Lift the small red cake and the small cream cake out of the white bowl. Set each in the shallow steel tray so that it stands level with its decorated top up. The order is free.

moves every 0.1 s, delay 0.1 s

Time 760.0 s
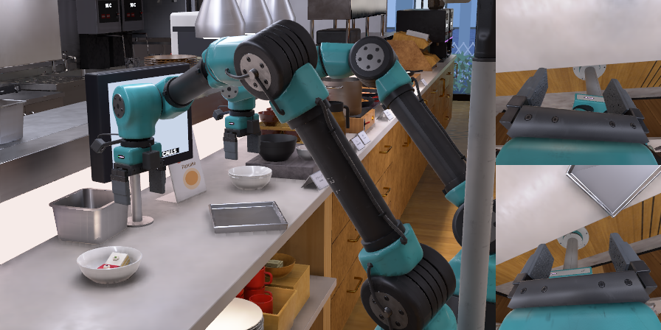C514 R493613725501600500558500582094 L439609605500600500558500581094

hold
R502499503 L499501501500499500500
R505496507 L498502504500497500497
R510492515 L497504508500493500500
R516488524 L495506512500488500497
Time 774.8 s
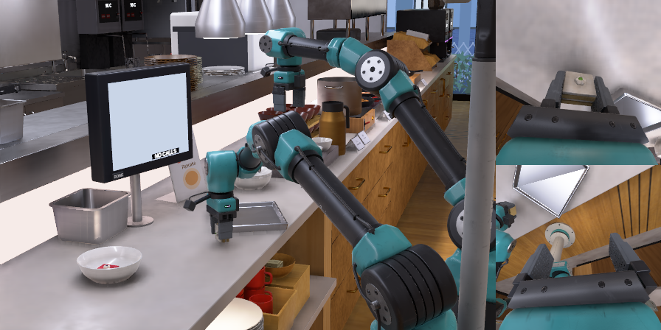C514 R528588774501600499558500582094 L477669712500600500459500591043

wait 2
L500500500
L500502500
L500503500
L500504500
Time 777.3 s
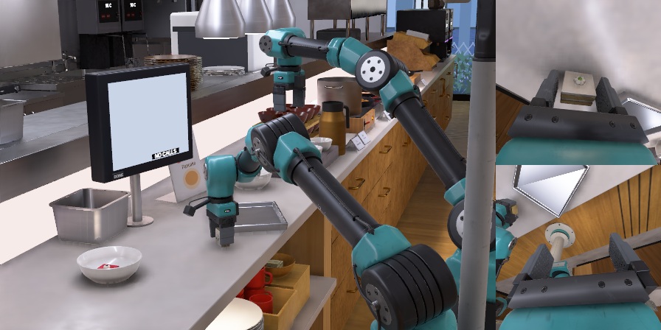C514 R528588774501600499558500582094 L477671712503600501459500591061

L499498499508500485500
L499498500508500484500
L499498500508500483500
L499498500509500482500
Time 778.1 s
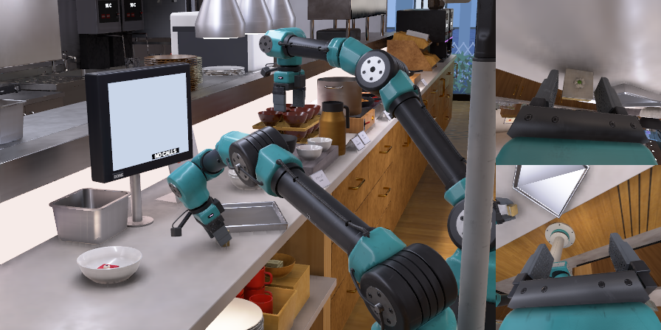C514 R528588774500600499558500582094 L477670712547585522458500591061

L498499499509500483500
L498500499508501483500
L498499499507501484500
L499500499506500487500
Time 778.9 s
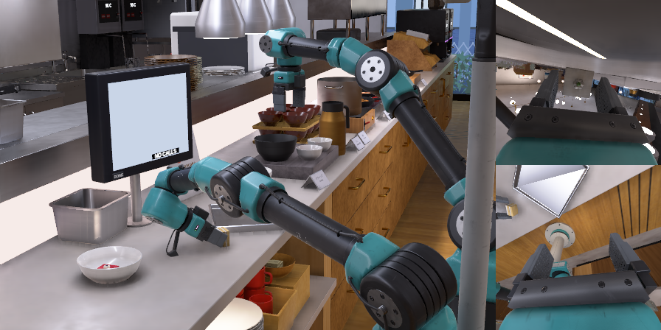C514 R528588774501600499558500582094 L475669711577554535459500591061

L500500499500500499500
hold
L500500500
hold
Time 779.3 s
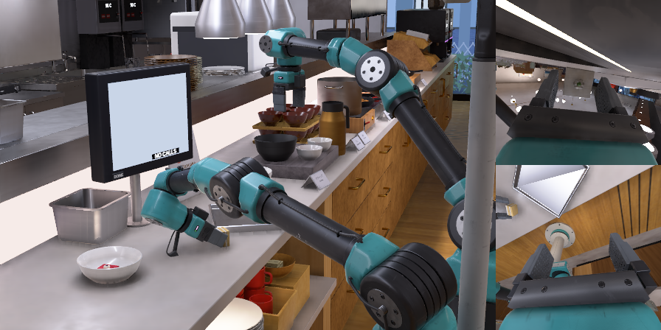C514 R528588774501600499558500582094 L475669711577553535459500591061

hold
L500500500500500500492
L501500501
L502500501500500500482
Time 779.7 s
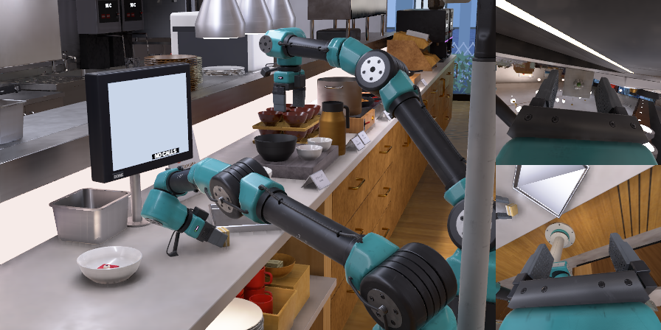C514 R528588774501600499558500582094 L475669711577553535459500591059

L502500501
hold
hold
L500500500500500500496
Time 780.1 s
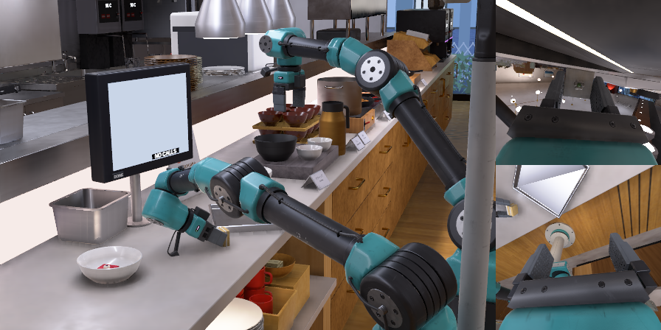C514 R528588774501600499558500582094 L476669712577553535459500591043

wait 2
L500494500
L500486500
L500473500
L501464501502501501500
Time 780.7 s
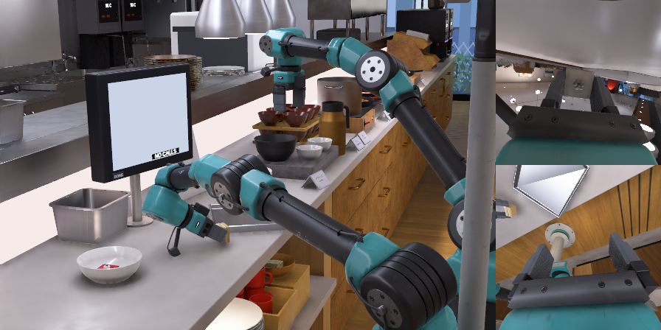C514 R528588774501600499558500582094 L476665712577553535459500591043

L505467506506504506500
L508475511510506511500
L508484512511507514500
L508489512511507515500
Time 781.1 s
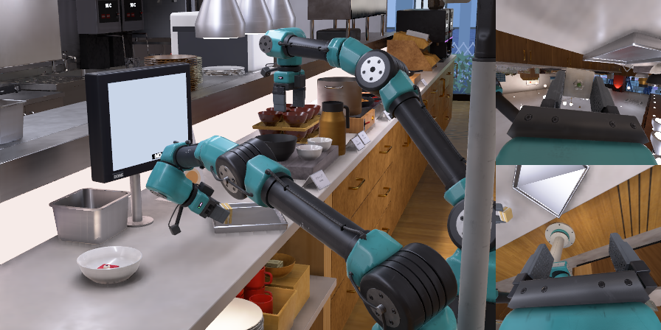C514 R528588774501600499558500582094 L478652715573558536466485593043

L508494512511507514500
L509494513511508515500
L509497513510508515500
L509498513510508514500
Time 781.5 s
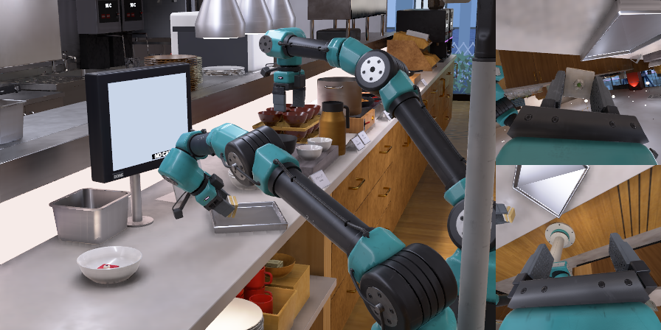C514 R528588774501600499558500582094 L482649720564566539482464591043

L508498512510508515500
L508498512510509515500
L508499512509509515500
L508500513508509515500
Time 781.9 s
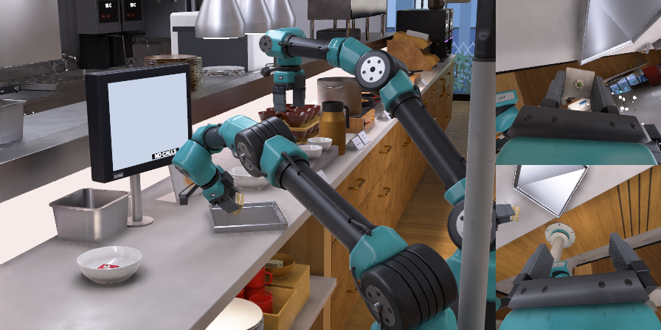C514 R528588774501600499558500582094 L486648725554573542504448585043

L509499513508509515500
L509500512508510515500
L508500512507510515500
L508501512506510516500
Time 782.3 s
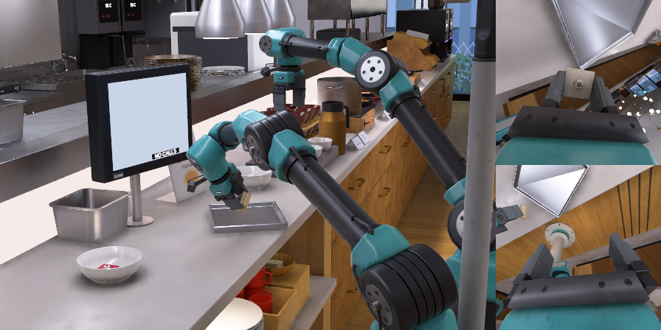C514 R528588774501600499558500582094 L490648731543578545529441576043

L509501513506510516500
L508500513506510515500
L508502512506511515500
L508502512506511516500
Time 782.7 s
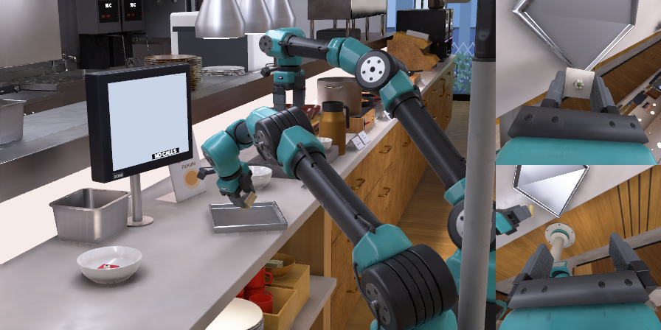C514 R528588774501600499558500582094 L494649736532583546553444563043

L508501513505511516500
L509502513504511516500
L508503512504511516500
L508502512503511516500
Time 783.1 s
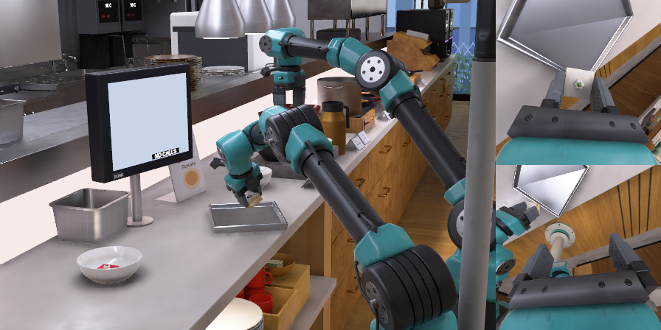C514 R528588774501600499558500582094 L498650741520585549575455548043

L508503512503511516500
L509505513503511516500
L508506512502511516500
L508507512501511516500
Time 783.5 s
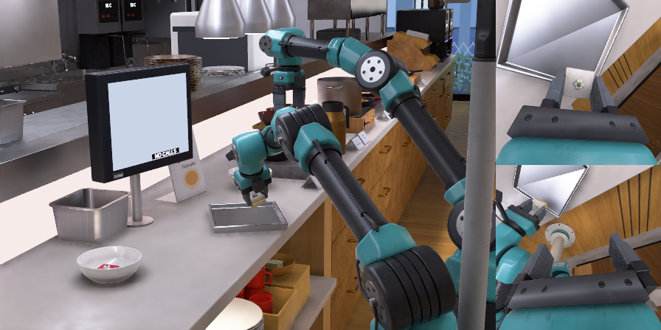C514 R528588774501600499558500582094 L501651747508586551591473532043

L508508512501511516500
L508512512501510516500
L507518510501508512500
L505522507501506508500
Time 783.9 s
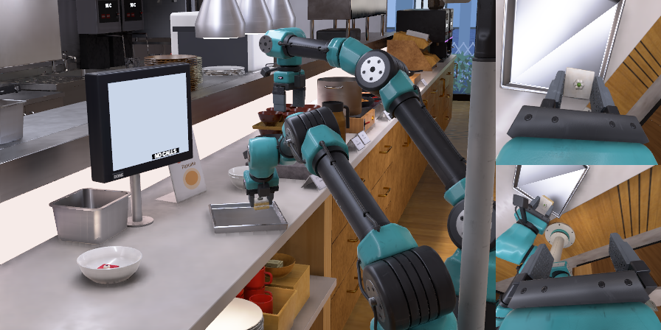C514 R528588774501600499558500582094 L505656752496585552599495516043

L501519503500503504500
L500513500
L499507500
hold
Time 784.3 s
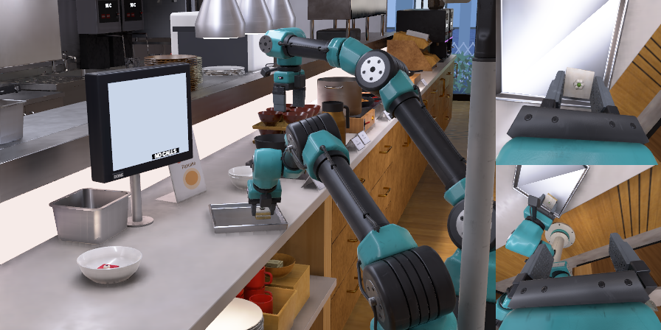C514 R528588774501600499558500582094 L506663753494585552599500512043

hold
hold
L500501499
L500503500
L500505500
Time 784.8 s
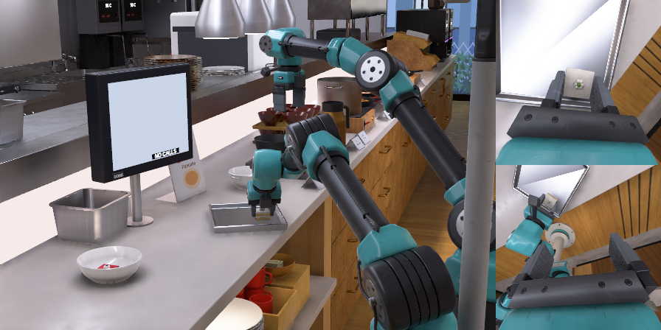C514 R528588774501600499558500582094 L506664753494585552599500512043

L500506500
L500505500
L500506500
L500505500
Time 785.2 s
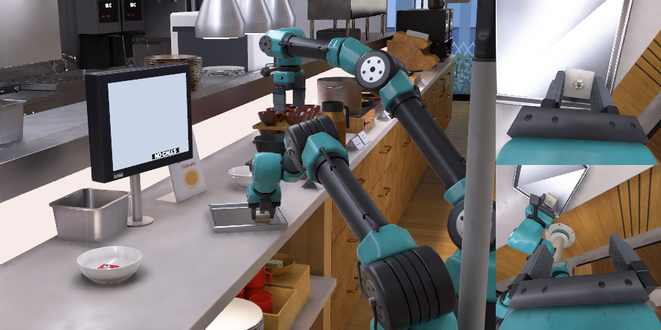C514 R528588774501600499558500582094 L506666753494585552599500512043

L500504500
L500503500
L500504500
L500504500
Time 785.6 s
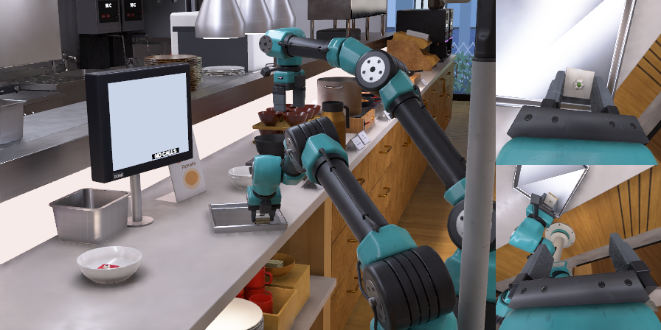C514 R528588774501600499558500582094 L506668753494585552599500512043

L500500500
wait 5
L501500500500500500514
L501500500500500500513
hold
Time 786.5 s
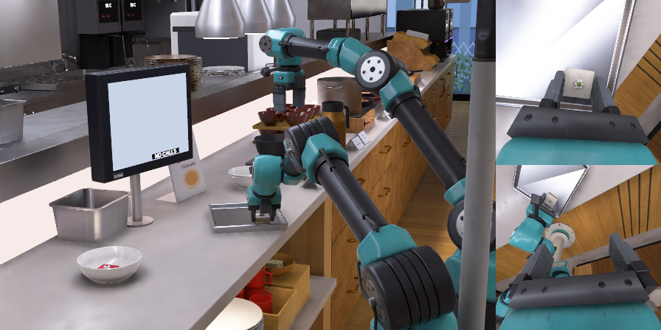C514 R528588774501600499558500582094 L506668753494585552599500512050

hold
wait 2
L500494500
L499486500
L499473499
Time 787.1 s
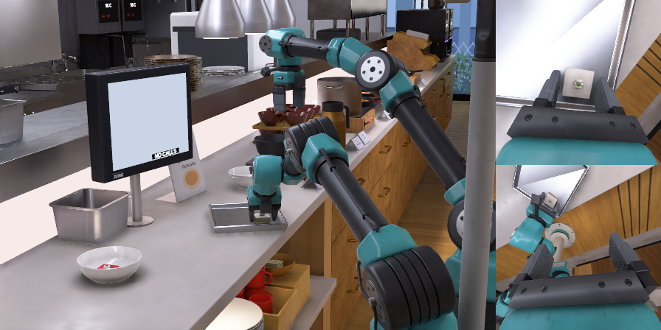C514 R528588774501600499558500582094 L506667753494585552599500512056

L497463496
L490457487500501501500
L481463477499503501500
L474470468498504500500
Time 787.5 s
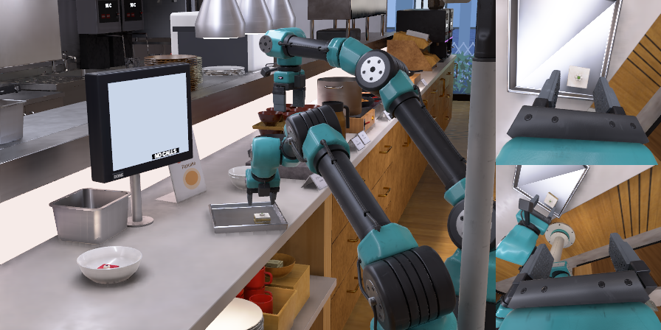C514 R528588774501600499558500582094 L504653750494585552599500511056

L470480463498504500500
L468488461498504501500
L467493460498505501500
L466497459498505500500
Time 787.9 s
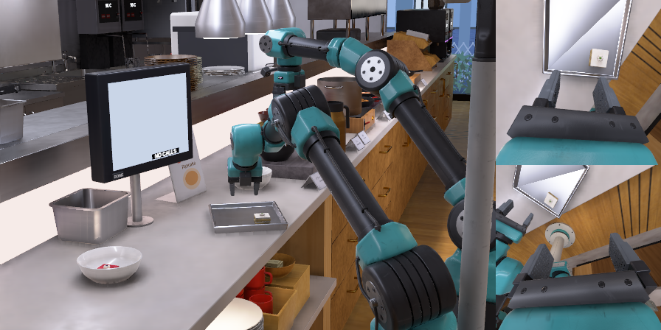C514 R528588774500600499558500582094 L491643736496586551600502505056

L467500459497505500500
L466500459497505501500
L467500460498505501500
L466500459498505500500
